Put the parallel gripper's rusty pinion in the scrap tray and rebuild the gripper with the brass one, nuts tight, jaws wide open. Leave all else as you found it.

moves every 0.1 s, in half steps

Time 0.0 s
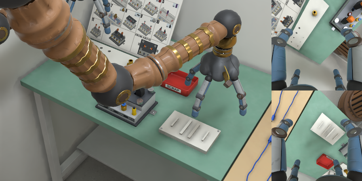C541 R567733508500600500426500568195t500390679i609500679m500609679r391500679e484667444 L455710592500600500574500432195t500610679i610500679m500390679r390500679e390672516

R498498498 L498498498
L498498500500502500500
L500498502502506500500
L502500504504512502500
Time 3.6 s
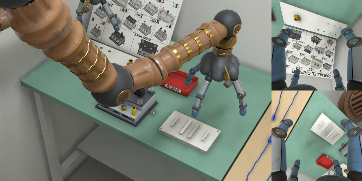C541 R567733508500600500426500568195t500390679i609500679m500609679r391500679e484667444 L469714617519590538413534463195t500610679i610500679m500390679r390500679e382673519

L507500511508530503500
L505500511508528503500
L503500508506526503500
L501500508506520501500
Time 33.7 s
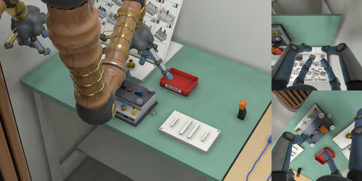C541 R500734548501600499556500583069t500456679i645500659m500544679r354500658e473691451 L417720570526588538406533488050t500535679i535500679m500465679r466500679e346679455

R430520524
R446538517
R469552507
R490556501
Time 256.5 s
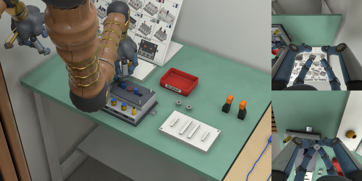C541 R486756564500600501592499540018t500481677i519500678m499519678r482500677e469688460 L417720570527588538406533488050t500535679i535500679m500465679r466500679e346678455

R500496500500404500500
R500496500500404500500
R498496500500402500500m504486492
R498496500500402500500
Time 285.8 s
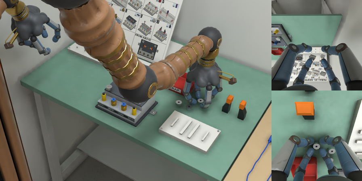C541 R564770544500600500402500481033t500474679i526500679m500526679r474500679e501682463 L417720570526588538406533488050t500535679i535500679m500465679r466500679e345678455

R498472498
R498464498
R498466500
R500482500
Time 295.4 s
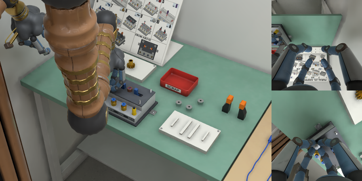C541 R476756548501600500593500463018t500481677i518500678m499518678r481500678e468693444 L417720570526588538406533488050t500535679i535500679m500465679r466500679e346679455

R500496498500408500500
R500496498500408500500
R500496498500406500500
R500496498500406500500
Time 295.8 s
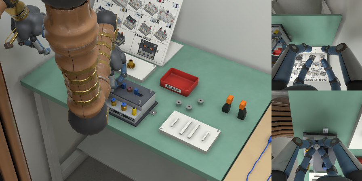C541 R476756548500600501595499533017t500481677i518500678m499518678r481500678e469693444 L417720570526588538406533488050t500535679i535500679m500465679r466500679e346679455

R500496496500408500500
R500496496500408500500
R500496498500406500500
R500496498500406500500
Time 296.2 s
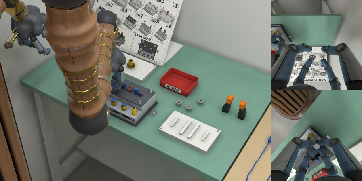C541 R476756548500600501557500582017t500481677i519500678m499518678r481500678e469693444 L417720570526588538406533488050t500535679i535500679m500465679r466500679e346679455

R500496496500408500500
R500496496500408500500
R500496496498408500500
R500496496498406498500
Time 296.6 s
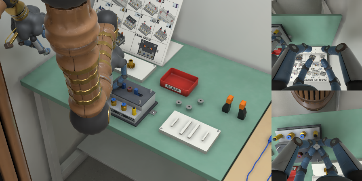C541 R476756548499600500481500598017t500481677i519500678m499518678r481500678e470693444 L417720570526588538406533488050t500535679i535500679m500465679r466500679e346678455

R500496496500406498500e494500501
R500496496500408500500
R500496496500408500500
R500496496500408500500
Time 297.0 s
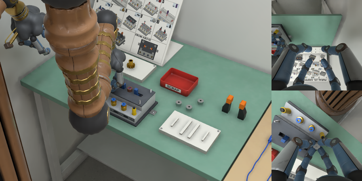C541 R476756548500600500421500562017t500481677i519500678m499518678r481500678e469693444 L417720570527588538406533488050t500535679i535500679m500465679r466500679e346678455

R500496496500406500500
R500498498500406500500
R500498498500408498500
R500496496500408498500
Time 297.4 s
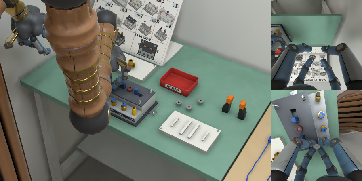C541 R476756548500600499400500495017t500481677i518500678m499518678r481500678e470693445 L417720570527588538406533488050t500535679i535500679m500465679r466500679e346678455

R502496498500408500500
R500498498500406500500
R500498498500406500500
R500496498500408500500i482501489m503483490r517499491
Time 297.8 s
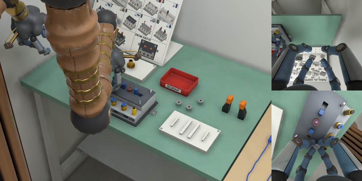C541 R476756548501600499428500431017t500481677i518500678m499518678r481500678e470693445 L417720570527588538406533488050t500535679i535500679m500465679r466500679e346679455

R500496498500408500500
R500496498502422500500
R500496498502440500500
R500496498500464500500
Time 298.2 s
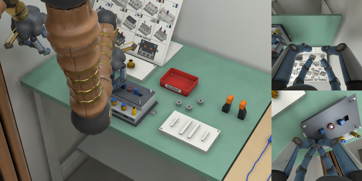C541 R476756548501600500474500404017t500481677i518500678m499518678r481500678e471693444 L417720570526588538406533488050t500535679i535500679m500465679r466500679e346679455

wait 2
Rt500510495i484501491m503485492r515499492
Rt500504498i493500497m501494497r506500497
Rt500499500i501500500m500501500r499500500
Rt500499500r499500500
R500498498t500498500i501500500m500501500r499500500
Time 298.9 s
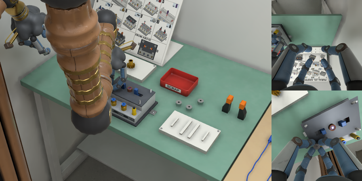C541 R476756548501600500475500403021t500479678i520500678m499520679r479500679e471693444 L417720570526588538406533488050t500535679i535500679m500465679r466500679e346679455

Rt500498499i502500499m500502499r498500499
hold
Rt500499500
Ri502500500m500501500r498500500
R500496498t500499501i502500501m501502501r498500501
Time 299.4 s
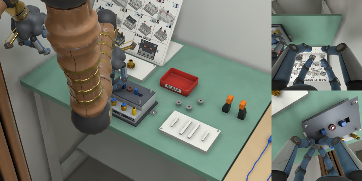C541 R476756548501600500475500403025t500477677i522500677m499522678r477500678e471693444 L417720570526588538406533488050t500535679i535500679m500465679r466500679e346679455

R500494498t500498501i502500501m501503501
R500494496i502500501r498500501
R500494496
R500496496500518500500
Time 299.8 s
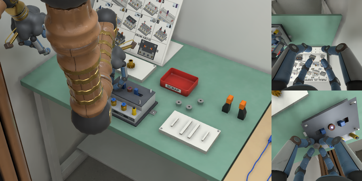C541 R476755548501600500474500404029t500476678i524500678m500525679r475500679e471693444 L417720570526588538406533488050t500535679i535500679m500465679r466500679e346679455

R500498498500540500500
R500498498500562500500t500499500
R500498498502582500500
R498498498502592500500
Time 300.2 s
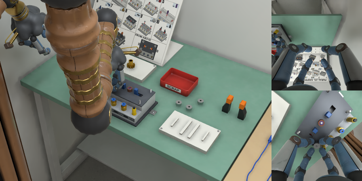C541 R476755548500600500429500430030t500475678i525500678m500525679r475500679e471693444 L417720570526588538406533488050t500535679i535500679m500465679r466500679e346679455

R498500496500592500500
R500500496500592500500
R500498498500594500500
R498498498500594500500
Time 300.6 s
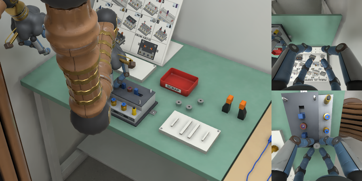C541 R476755548500600500400500494030t500475678i525500678m500525679r475500679e470693444 L417720570526588538406533488050t500535679i535500679m500465679r466500679e346679455

R500498498500592500500
R500500498500592500500
R500500498500592500500
R500498498500592500500
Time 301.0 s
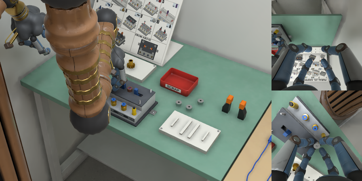C541 R476755548500600500415501553030t500475678i525500678m500525679r475500679e470693444 L417720570526588538406533488050t500535679i535500679m500465679r466500679e346679455

R500498498500594500500
R500498498502594500500
R500498498502592500500
R498498498500592502500
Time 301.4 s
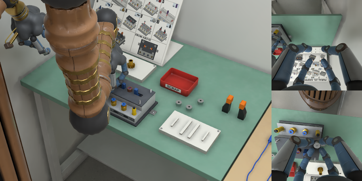C541 R476755548500600500480500598030t500475678i525500678m500525679r475500679e470693444 L417720570526588538406533488050t500535679i535500679m500465679r466500679e346679455

R498498498500592502500
R500498498500592500500
R500498498500592500500
R500498496502592500500
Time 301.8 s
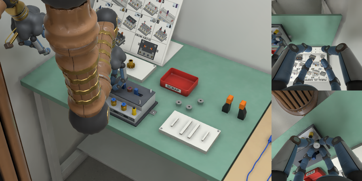C541 R476755548500600500549500587030t500475678i525500678m500525679r475500679e469693445 L417720570526588538406533488050t500535679i535500679m500465679r466500679e346679455

R500498496502594500500
R500500496500594500500
R500500498500592500500
R498500498500592500500
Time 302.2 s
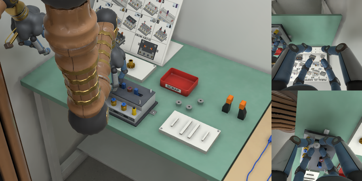C541 R476755548500600500594500534030t500475678i525500678m500525679r475500679e469693444 L417720570526588538406533488050t500535679i535500679m500465679r466500679e346679455

R498498498502592500500
R500498496502592500500
R500498496500594500500
R498498498500594500500
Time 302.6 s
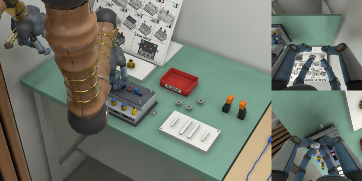C541 R476755548501600500596500472030t500475678i525500678m500525679r475500679e469693444 L417720570526588538406533488050t500535679i535500679m500465679r466500679e346679455

R498498498502592500500
R500500498502592500500
R500500498500592500500
R500498498500590500500
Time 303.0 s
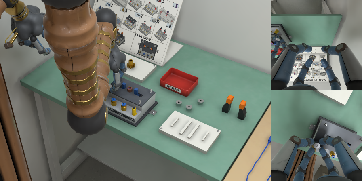C541 R476755548501600500554500416030t500475678i525500678m500525679r475500679e468693444 L417720570526588538406533488050t500535679i535500679m500465679r466500679e346679455

R500498496500576500500
R500498496500556500500
R500498498500530500500
hold
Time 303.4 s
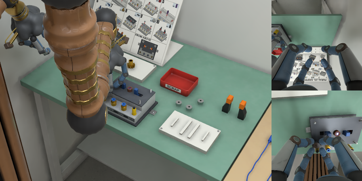C541 R476754548501600500513500401030t500475678i525500678m500525679r475500679e468693444 L417720570526588538406533488050t500535679i535500679m500465679r466500679e346679455

hold
R500504498t500502500i498500500m500498500r502500500
R500510498t500504500i496500500m500496500r504500500
Rm500496500r505500500
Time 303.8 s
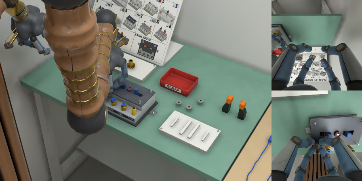C541 R476756548501600500514500401026t500478678i522500679m500523679r477500679e468693444 L417720570526588538406533488050t500535679i535500679m500465679r466500679e346679455

Rt500504500i496500500m500495500r505500500
Rt500504500i496500500m500496500r504500500
Rt500502499i496500498m500496498r504500498
Rt500504497i492500495m500492495r509500495
R500500496502496500500t500506495i489500493m500489493r512500492
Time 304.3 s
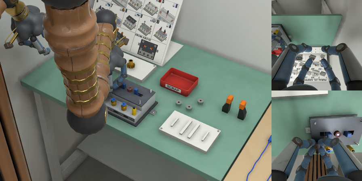C541 R476756548501600500514500401020t500480678i520500678m500519678r480500679e468693444 L417720570526588538406533488050t500535679i535500679m500465679r466500679e346679455

R500498496502478500500t500506496m500491494r511500493
R500496498500456500500i490500495m500492495
R500496498500432500500t500507497m500492496
R498496498500416500500t500508496i487500493m500489494r514501493
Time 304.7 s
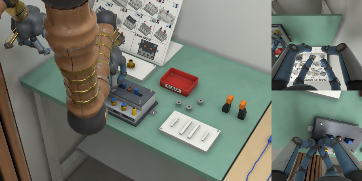C541 R476756548501600500544500410018t500480677i519500678m500518677r480500678e468693444 L417720570526588538406533488050t500535679i535500679m500465679r466500679e346679455

R498496498500408500500t500509495i485499492m500487493r516501492
R500496498500406500500t500509495
R500496498500406500500
R500496498500408500500
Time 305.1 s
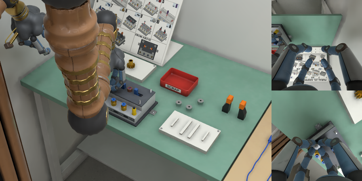C541 R476756548500600500592500461018t500481677i519500678m500518677r481500678e469693444 L417720570526588538406533488050t500535679i535500679m500465679r466500679e346679455

R500496498500408500500
R500498496500406500500
R500498496500406500500e494500501
R500496498500408500500
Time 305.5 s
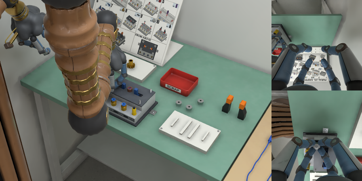C541 R476756548500600501595500531018t500481677i519500678m500518677r481500678e468693444 L417720570526588538406533488050t500535679i535500679m500465679r466500679e346679455

R500496498500408500500
R500498498500408500500
R500496498500406500500
R500496496500406500500
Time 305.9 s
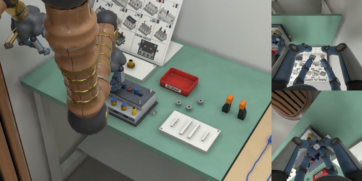C541 R476756548499600500552500586018t500481677i519500678m500518677r481500678e469693444 L417720570526588538406533488050t500535679i535500679m500465679r466500679e346679455

R500498496500408500500i485498491
R500496498500408498500
R500496498500408498500
R500496496500408500500
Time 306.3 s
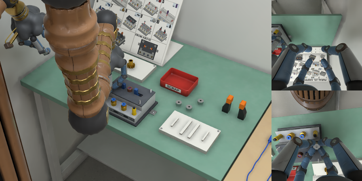C541 R476756548500600500483500599018t500481677i519500677m500518677r481500678e469693444 L417720570527588538406533488050t500535679i535500679m500465679r466500679e346679455

R500496496500406500500
R500496496500406500500
R500496496500408500500
R500496496500408500500
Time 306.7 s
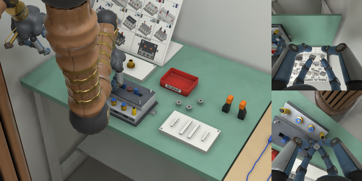C541 R476756548499600500423500563018t500481677i519500677m500518677r481500678e470693444 L417720570527588538406533488050t500535679i535500679m500465679r466500679e346679455

R500496496500406498500
R500496496500406498500
R500498496500408500500
R500498496500408500500
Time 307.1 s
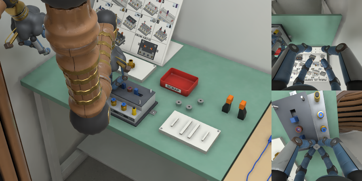C541 R476756548500600500400500497018t500481677i519500677m500518677r481500678e470693444 L417720570527588538406533488050t500535679i535500679m500465679r466500679e346679455

R500496498500406500500
R502496498500408500500
R502496498500408498500
R500498498500406498500
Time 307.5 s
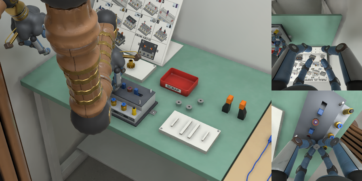C541 R476756548501600500427500432018t500481677i519500677m500518677r481500678e470693444 L417720570527588538406533488050t500535679i535500679m500465679r466500679e346679455

R502498496500412500500
R500498498500428500500
R500498498500450500500i485497492m499488494r516500491
R500498498500476500500
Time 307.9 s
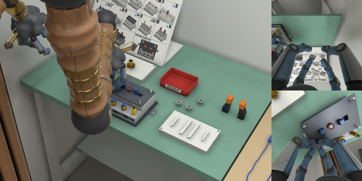C541 R476756548501600500473500404018t500481677i519500677m500518677r481500678e471693444 L417720570527588538406533488050t500535679i535500679m500465679r466500679e346679455

hold
Rt500508496i486497492m499489494r515501491
Rt500505498i490497495m499493497r511501494
Rt500503499i493498497m499495498r507500497
Rt500501499i498500499m500499499r502500499
Rt500500499i501500500m500500499r499500500
Rt500499500m500501500
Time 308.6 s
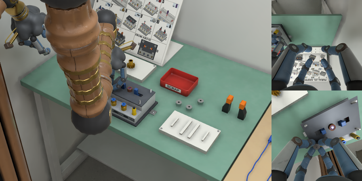C541 R476756548501600500475500403021t500480677i520500678m500520678r479500678e471693444 L417720570526588538406533488050t500535679i535500679m500465679r466500679e346679455

Rt500498500i502500500m500502500r498500500
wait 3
R500498496t500499500i502500500m500502500r498500500
R500496496t500498501i503500500m500503501
R498494496t500498501i503500501m500503501r498500500
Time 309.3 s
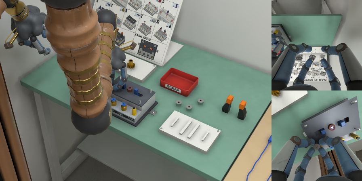C541 R476756548501600500475500403027t500477678i524500678m500523678r476500678e471693444 L417720570526588538406533488050t500535679i535500679m500465679r466500679e346679455

R498492498t500498501r498500500
R498494498500506500500
R500496498500524500500
R500498498500548500500
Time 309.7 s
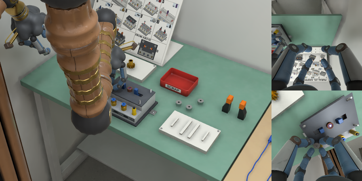C541 R476755548501600500463500407029t500475679i525500679m500524679r475500678e471693444 L417720570526588538406533488050t500535679i535500679m500465679r466500679e346679455

R500498500502572500500
R500500500502588500500
R500500498500592500500m500501500
R500498498500592500500
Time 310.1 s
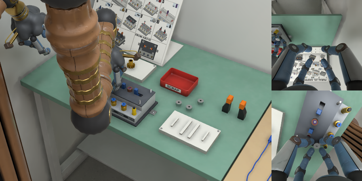C541 R476755548501600500414500450030t500475679i525500679m500525679r475500678e471693444 L417720570526588538406533488050t500535679i535500679m500465679r466500679e346679455

R500498498500592500500
R500498496500594500500
R500498496500594500500
R500498498500592500500
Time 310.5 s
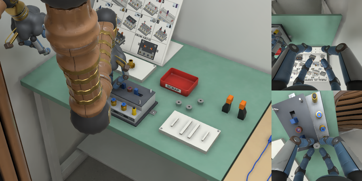C541 R476755548500600499402500519030t500475679i525500679m500525679r475500678e470693445 L417720570526588538406533488050t500535679i535500679m500465679r466500679e346679455

R500498498500592500500
R500498498502592500500
R500500498502592500500
R498500498500592500500
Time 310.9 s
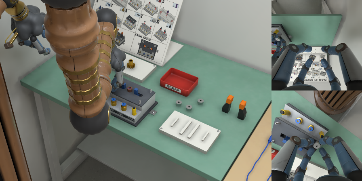C541 R476755548500600500438500579030t500475679i525500679m500525679r475500678e470693444 L417720570526588538406533488050t500535679i535500679m500465679r466500679e346679455

R500498498500594500500
R500498498500594500500
R500500496502592502500
R500498498502592502500
